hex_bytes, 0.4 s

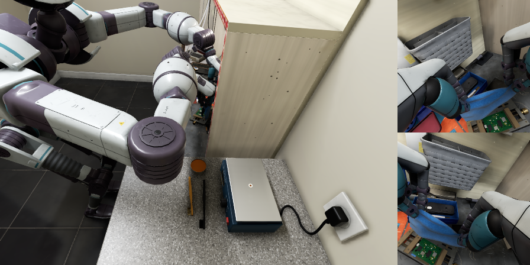R 69 516 722, 8 98 20, 93 -1 -36, 0, tips 21 46 154, 25 65 155, 9 56 78. L 123 511 841, -10 97 -22, -91 0 42, 0, tips 22 -49 153, 24 -68 156, 9 -56 79. Camera 647, 5 70 71, 100 -8 0

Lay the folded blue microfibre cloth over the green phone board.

79F87090F79980D7DDFFF8008008008008008008008008007D078291588A7F2831FFF800800800800800800800800800
